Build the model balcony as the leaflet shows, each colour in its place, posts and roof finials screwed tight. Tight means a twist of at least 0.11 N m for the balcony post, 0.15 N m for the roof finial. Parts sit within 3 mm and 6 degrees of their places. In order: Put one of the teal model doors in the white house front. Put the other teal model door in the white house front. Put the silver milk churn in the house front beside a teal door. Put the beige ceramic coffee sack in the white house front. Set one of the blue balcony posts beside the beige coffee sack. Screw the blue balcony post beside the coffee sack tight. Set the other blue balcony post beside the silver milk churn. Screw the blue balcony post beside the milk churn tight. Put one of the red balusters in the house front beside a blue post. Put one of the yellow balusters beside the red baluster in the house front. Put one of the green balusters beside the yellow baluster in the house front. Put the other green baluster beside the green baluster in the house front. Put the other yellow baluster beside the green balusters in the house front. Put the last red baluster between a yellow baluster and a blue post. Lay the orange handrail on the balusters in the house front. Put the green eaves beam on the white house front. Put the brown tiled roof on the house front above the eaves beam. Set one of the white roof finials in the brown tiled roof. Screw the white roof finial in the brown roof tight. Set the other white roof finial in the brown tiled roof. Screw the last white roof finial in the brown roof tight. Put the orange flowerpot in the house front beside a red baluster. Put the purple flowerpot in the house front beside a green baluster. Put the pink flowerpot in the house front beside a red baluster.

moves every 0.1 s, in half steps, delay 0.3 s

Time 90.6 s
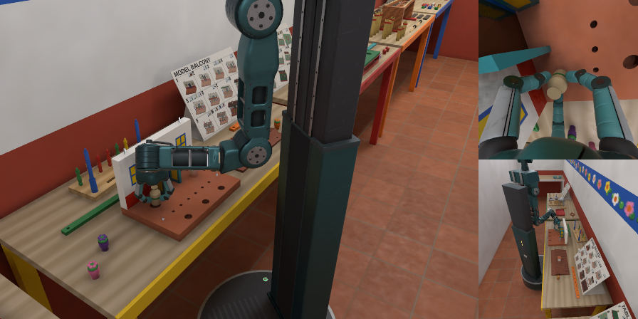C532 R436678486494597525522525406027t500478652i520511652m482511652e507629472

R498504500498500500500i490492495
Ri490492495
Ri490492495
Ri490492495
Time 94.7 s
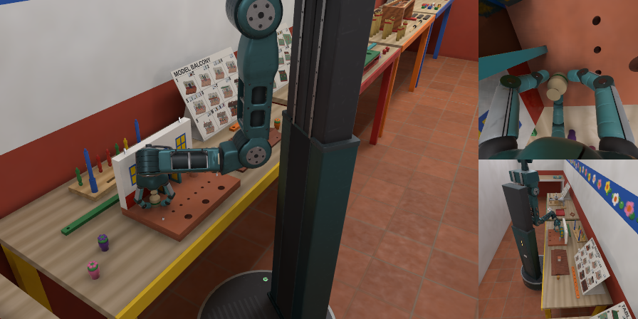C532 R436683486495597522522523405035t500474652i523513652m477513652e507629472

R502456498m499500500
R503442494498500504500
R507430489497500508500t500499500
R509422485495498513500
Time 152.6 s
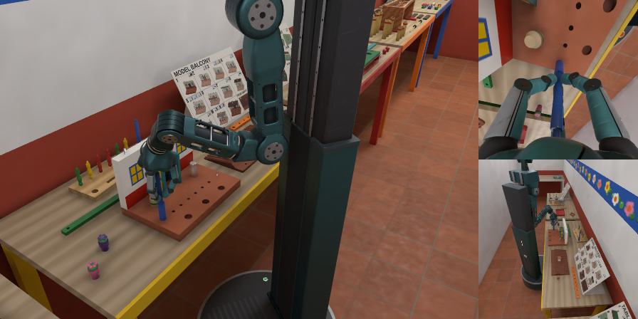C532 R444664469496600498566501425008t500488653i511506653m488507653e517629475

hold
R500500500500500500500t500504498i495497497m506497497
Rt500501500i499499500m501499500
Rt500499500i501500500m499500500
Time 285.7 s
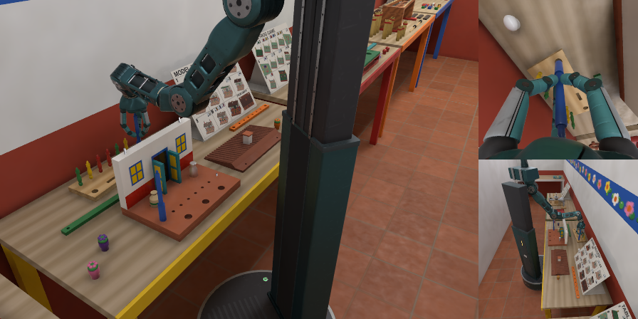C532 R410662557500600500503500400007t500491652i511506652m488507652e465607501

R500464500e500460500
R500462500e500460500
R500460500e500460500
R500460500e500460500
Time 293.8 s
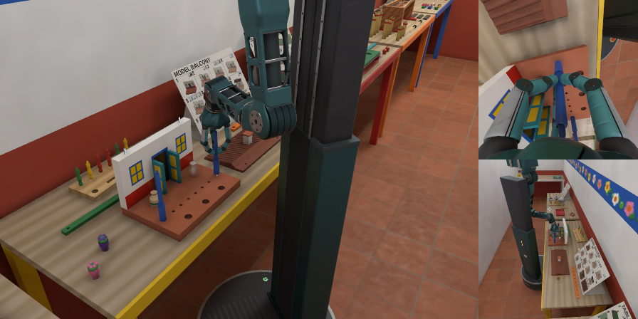C532 R480662526500600499523499403007t500491652i511506652m488507652e517598453

Ri488497494m514494493
R500504500i488497494m514494492
Ri488497494m514494492
R500502500i488497494m514494492
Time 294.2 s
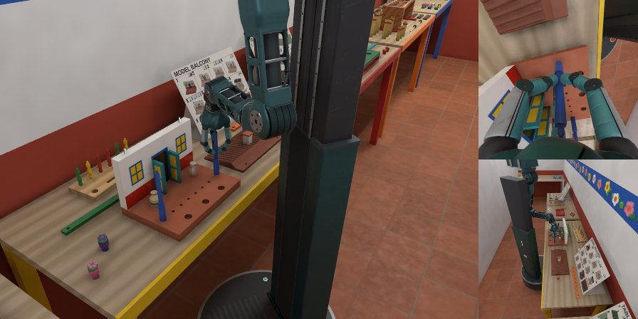C532 R480662526500600499523499403007t500491652i511506652m488507652e517598453

R500502500i488497494m514494492
R500502500i488497494m514494492
R502504500i487497494m514494492
Rt499508496i486497493m515493492
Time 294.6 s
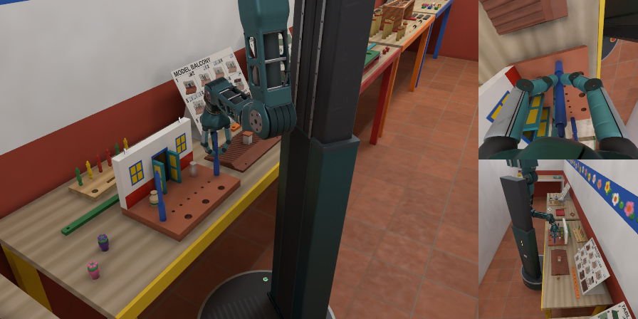C532 R480663526500600499523499403007t500491652i511506652m488507652e517598453

R500500500t499509495i484496492m517492490
Ri484496492m517492490
Ri484496492m517492490
Rt499509495i484496492m517492490
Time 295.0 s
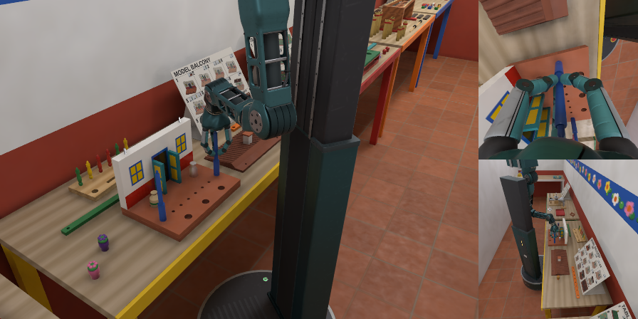C532 R480663526500600499523499403007t500491652i511506652m488507652e517598453

Rt499509495i484496492m517492490
Rt499509495i484496492m517492490
R502500500500504500500t499509495i484496492m517492490
R502500500500518500500t499509495i484496491m517492490
R502502500500530500500t499509495i484496491m517492490
R502502500500536500500t499510495i484496491m518492490
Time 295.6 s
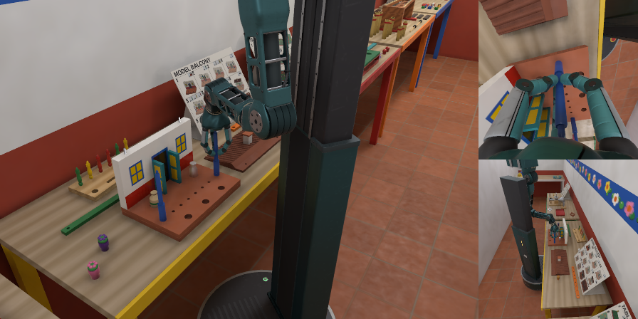C532 R480663526500600499523499403007t500491652i511506652m488507652e517598453

R502502500500536500500t499510495i483496491m518492490
R502502500500536500500t499509495i484496491m517492490
R502502500498536500500i484496492m517492491
R502504500498536498500t499510495i483496491m518492490
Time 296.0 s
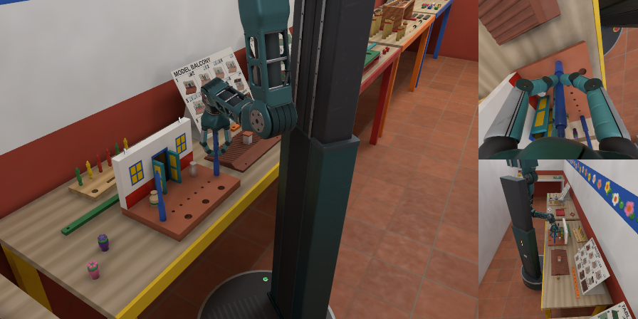C532 R481663526500600499504499400007t500491652i510506651m488507652e518598454

R502502500500536498500t499510495i483496491m518492490
R502502500500536500500t499510495i483496491m518492490
R502502500500536500500t499510495i483496491m518492490
R502502500500536498500t499510495i483496491m518492490
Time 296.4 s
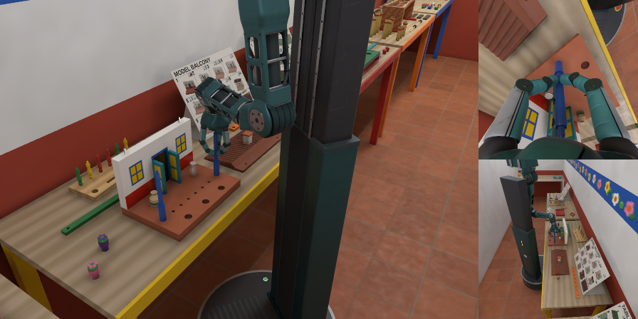C532 R481663526499600499477498403006t500491652i510506651m488507652e517599458

R502502500498536498500t499509495i483496491m518492489
R502502500498536500500t499509495i483496491m518492489
R502502500500536500500t499509495i483496491m518492489
R502502500500534500500t499509495i483496491m518492490
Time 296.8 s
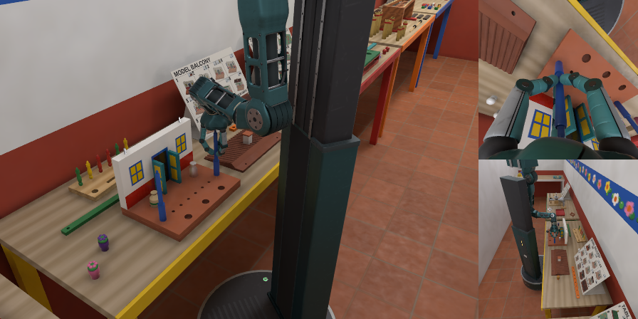C532 R481663526499600499451499413006t500491652i510506651m488507652e516600461

R500502500498534500500t499509495i483496491m518492490
R500502500498536498500t499509495i483496491m518492489
R500502500500536498500t499509495i483496491m518492489
R500502500500536500500t499509496i483496492m518492490
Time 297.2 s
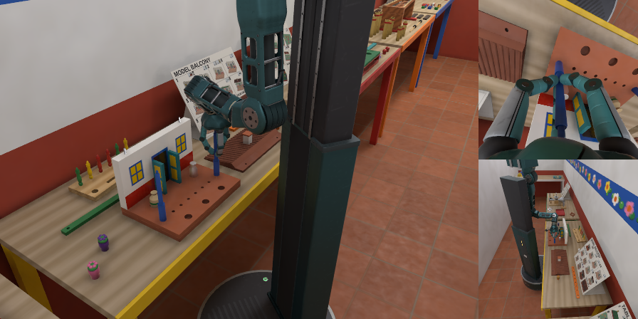C532 R481663526499600500430499429006t500491652i510506651m488507652e513600464

R500502500498536500500t499509495i483496491m518492490
R500502500498536500500t499509495i483496491m518492490
R500502500500536500500t499509495i483496491m518492490
R500502500500536500500t499509495i483496491m518492489
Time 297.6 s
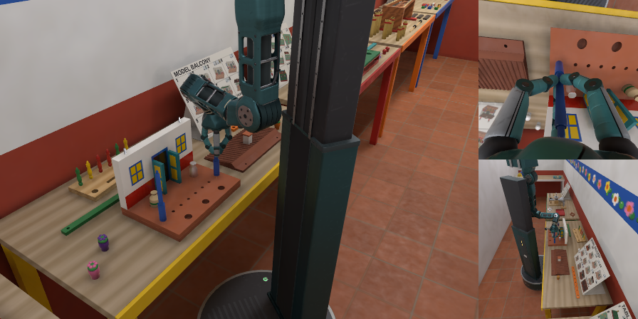C532 R481663525499600500413499451006t500491652i511506651m488507652e510601467

R500502500498532500500t499509496i483496491m518492490
R500502500498518500500t499509496i483496491m518492490
Rt499509496i483496491m518492490
Rt499509495i483496491m518492490
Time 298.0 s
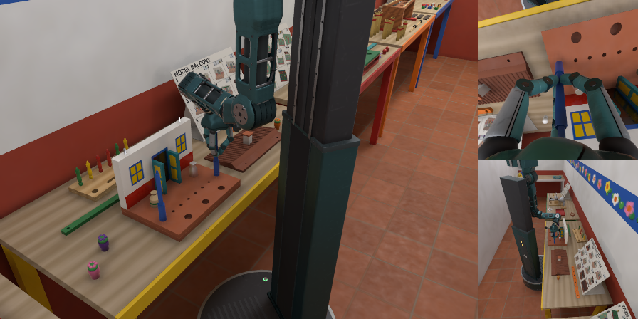C532 R481663525499600500404499473006t500491652i511506651m488507652e507601471

Rt499509495i483496491m518492490
R500500500500500500500t499509495i483496491m518492490
Rt499509495i483496491m518492489
Rt499509495i483496491m518492489
Rt499509495i483497491m519492489
Rt499507497i487496494m514494493
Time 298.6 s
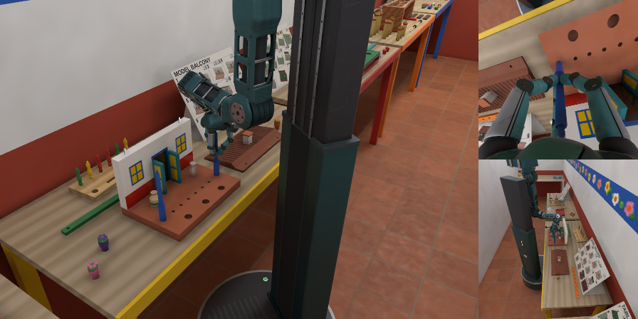C532 R481663525499600500401499485006t500491652i511506651m488507652e506601472

Rt500502499i495499498m505498498
Rt500499500i501500500m499500500
Rt500499500
Rt500498500i501501500m499501500
Rt500498500i502501500m498501500
Rt500494500i504502500m496502500
Rt500493500i505503500m496502500
Ri503502500m498501500
Ri501500500m501500500
hold
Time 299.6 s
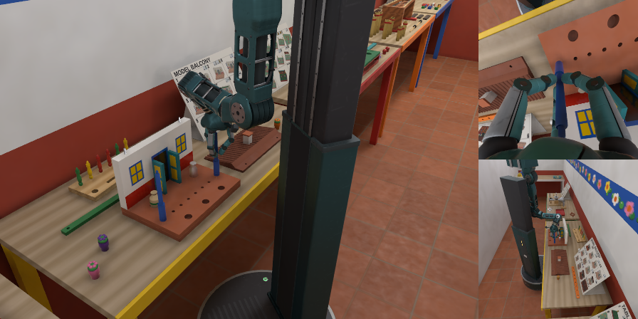C532 R481663525499600500401499484014t500487652i514508652m485509652e506601472

R498502502
R494504503500496500500
R496502502500478500500
R498500500500456500500
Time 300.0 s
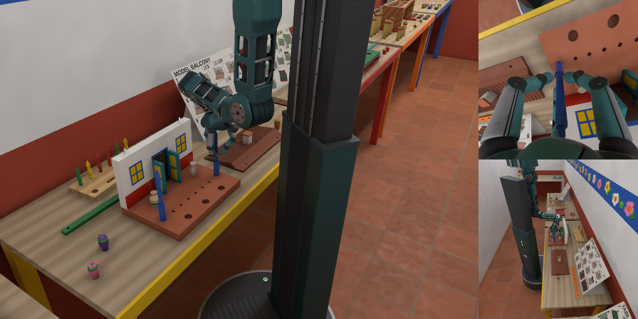C532 R481663525499600500401499484021t500482652i516509652m484510652e506601472

R500500500500436502500
R500500498500422502500
R500500498500418500500
R500500500500418500500
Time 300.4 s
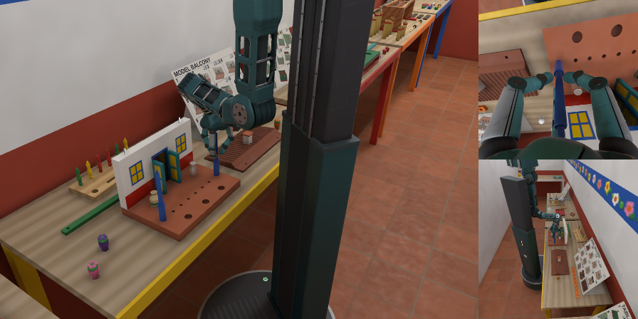C532 R480664526499600499408499462020t500482652i516509652m484509652e507601470

R500500500502416500500
R502500500502416500500
R502500500500416502500
R500500500500418502500
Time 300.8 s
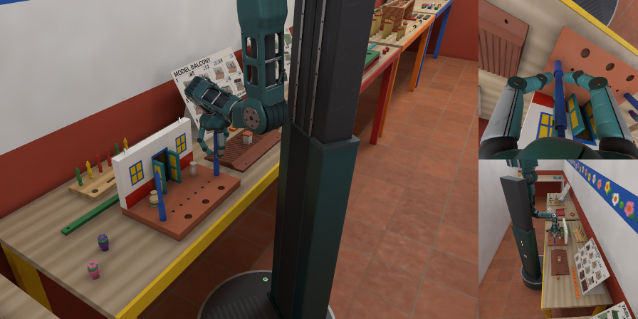C532 R480664525499600498441498420020t500482652i516509652m484509652e514600463

R500500498502432502500
R502500500502446500500
R502500500500470500500
hold
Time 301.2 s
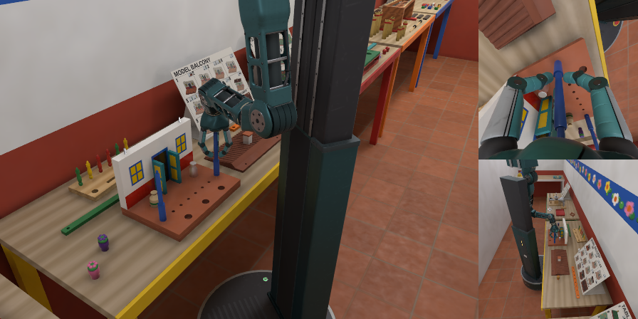C532 R480664525500600498506498400020t500482652i516509652m484509652e518599455

hold
R500500500500500500500t500502500i499499500m502499500
Rt500504500i497498500m504498500
Rt500504500
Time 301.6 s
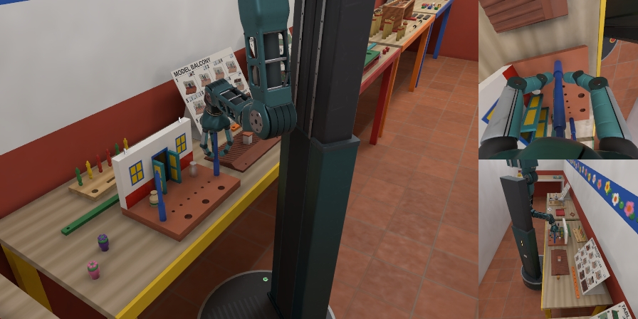C532 R480664525500600499525498403020t500482652i516509652m484509652e517598452

Rt500504500i497498500m504498500
Rt500504500i497498500m504498500
Rt500504500i497498500m502499500
R500500500500502500500t500499500i496498501m499500500
R502502500500518500500t500502499i498499499m504498498
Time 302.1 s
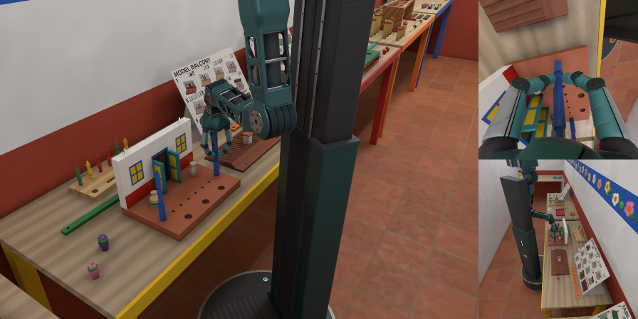C532 R480664525500600499525499403012t500486652i513507652m487507653e517598452

R502502500500536500500t500506497i494497496m509495495
R500500500500552500500t500507497i494497495m510494495
R500500500500564500500
R500500502500570500500m508495496
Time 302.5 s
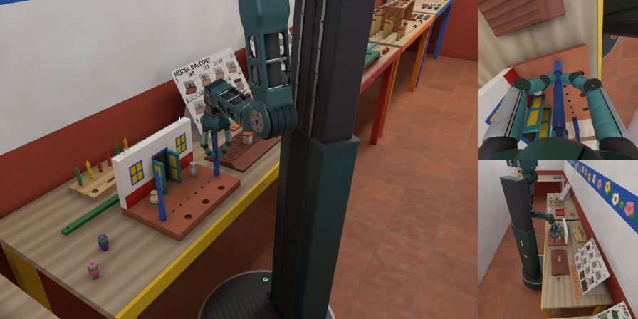C532 R481664525500600498516498401010t500487653i511506653m488507653e518598453

R500498502500572498500i494497497m508495496
R500498502500572498500t500507496i493496496m509494495
R500500502500570500500t500508496i492495496m511493494
R500500502500570500500i491495495
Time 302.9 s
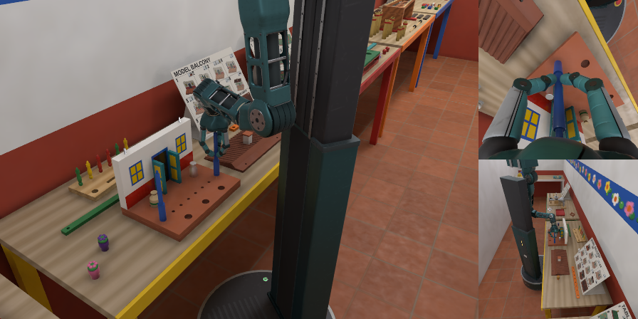C532 R480664525499600499468498405008t500488652i511506651m489507652e517599458

R500498502500572500500m511493494
R500498502498572500500
R500500502498568500500
R500500502498558500500
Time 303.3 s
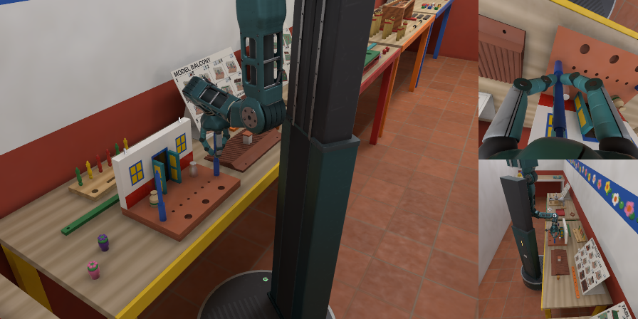C532 R480664525499600499429499430008t500489652i511506651m489506652e513601465

R500498502500546500500
R500498502500526500500
hold
hold
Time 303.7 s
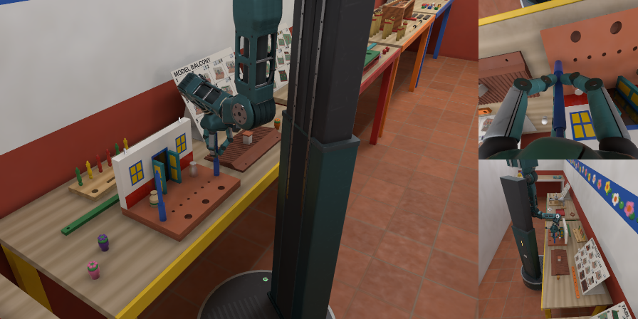C532 R481664525499600500403499476008t500489652i511506651m489506652e507601471

Rt500506497i493496496m508495495
Rt500502499i498499499m503498499
Rt500499500i501500500m499500500
Rt500499500m499501500
R500500500t500498500i501501500m498501500
Rt500497500i501501500m498501500
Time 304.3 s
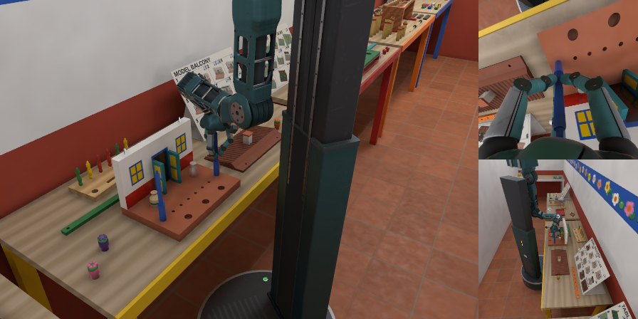C532 R481664525499600500401499484008t500488652i512507652m489506652e506601472

Rt500496500i502501499m497502500
Ri502501499
Rt500498500m498501500
Rt500498500i501500501
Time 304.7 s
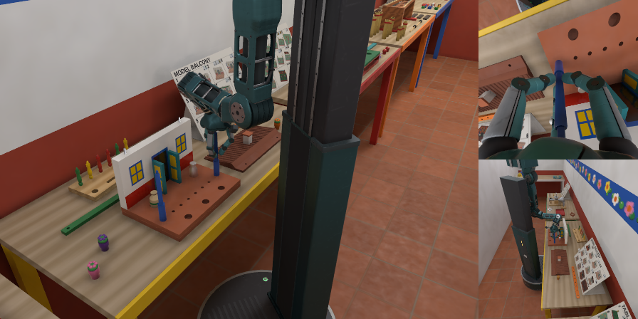C532 R481664526499600500401499484014t500485652i514508652m487508653e506601472

Rm499501500
hold
R498500498500496500500
R498500498500478500500
R500498500500458500500i501500500
R500498500500438500500
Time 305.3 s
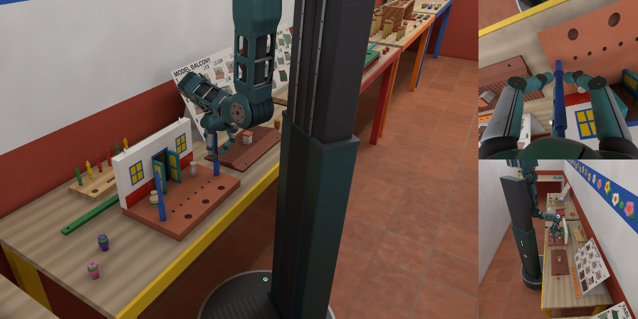C532 R481664526499600500401499484020t500482652i516509652m484509653e506601472

R500500498500424500500
R500500500500416500500
R500500500500416500500
R500500500500416500500
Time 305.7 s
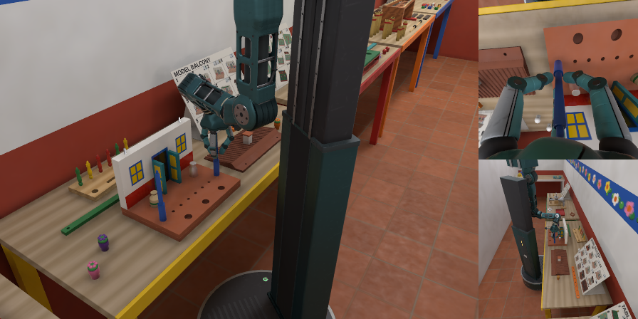C532 R480664525499600499410498456020t500482652i516509652m484509653e509601469

R502500500502416502500
R502500500502416502500
R500500498500420502500
R500500498500432500500
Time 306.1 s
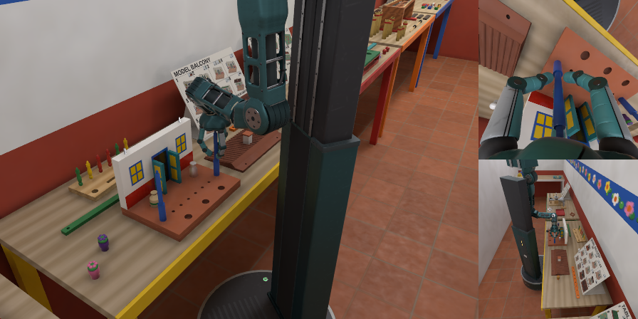C532 R480664525500600498454498411020t500482652i516509652m484509653e515600461

R500500500502446500500
R500500502502468502500
hold
hold
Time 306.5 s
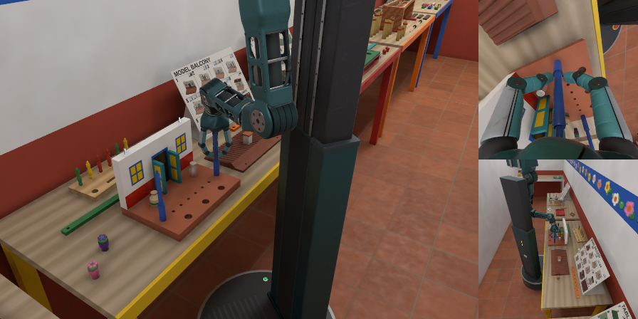C532 R480664525501600498511498401020t500482652i516509652m484509653e518598454

Rt500502500i498499500m503498500
Rt500504500i496498500m505497500
hold
Rt500504501i496498500m505497500
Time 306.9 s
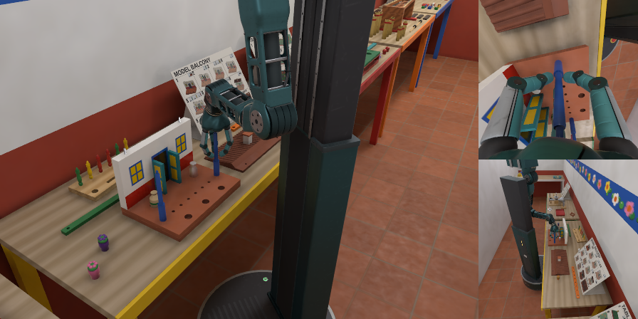C532 R480664525500600499525499403020t500482652i516509652m484509653e518598452

Rt500504501i496497500m505497500
Rt500505500i496497500m501500499
Rt500502499i497498499m504498498
Rt500505497i493496496m508495495
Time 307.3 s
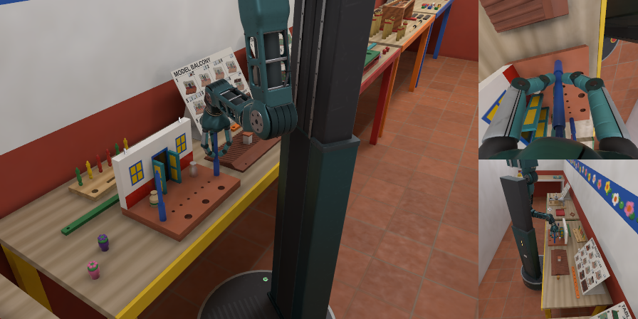C532 R480664525500600499525499403011t500486653i513507653m488507653e518598452

R500502500500502498500t500506496i492495494m510494494
R500500500500518500500i492496495m509495495
R500500500500536500500
R500500500498552500500i493496496
R500498500500566500500
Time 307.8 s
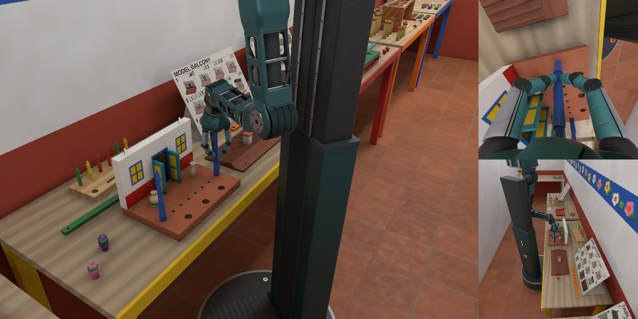C532 R480664525501600499524499403008t500488653i511506653m489506653e518598452

R500498500500570500500
R500498500500570500500
R500498500500572500500
R500500500500572498500i492496496
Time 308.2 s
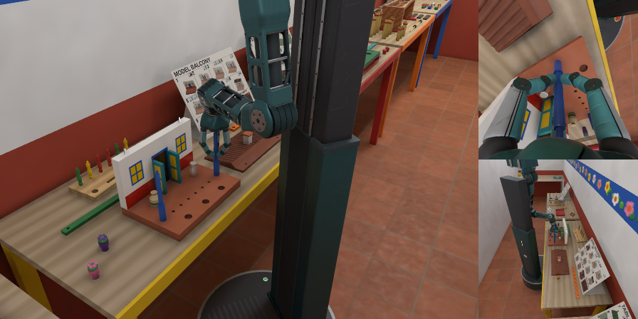C532 R480664525500600498494498400008t500488652i511506652m489506652e518599456

R500500500500570498500t500507496i491495495m510494494
R500498500498570500500t500508496i490495494m511494494
R500498500498570500500t500505497i493496496m508495496
R500500500498568500500
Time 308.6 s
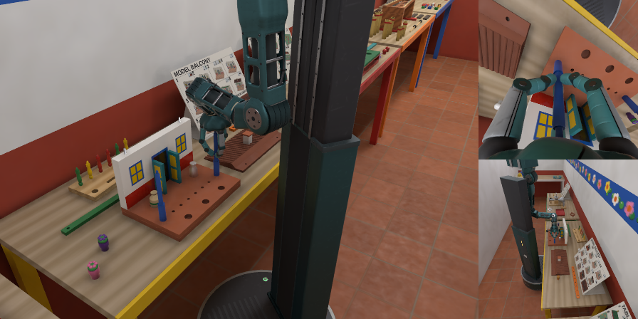C532 R480664525499600499438499421008t500488652i511506652m489506652e514600463

R500498500500558500500
R500498500500544500500
R500498500500524498500
R500498500498508498500
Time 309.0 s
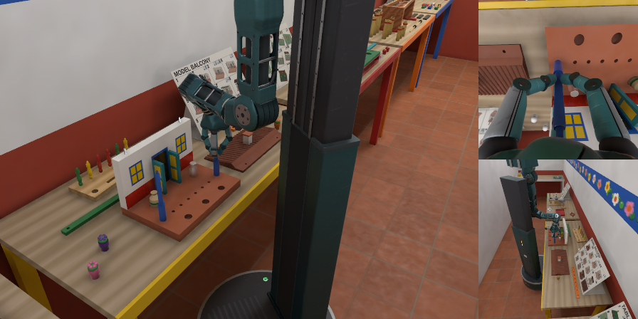C532 R480664525498600500407498463008t500488652i511506652m490506652e508601469

hold
hold
Rt500503499i496498498m504497498
Rt500499500i499500500m501500500
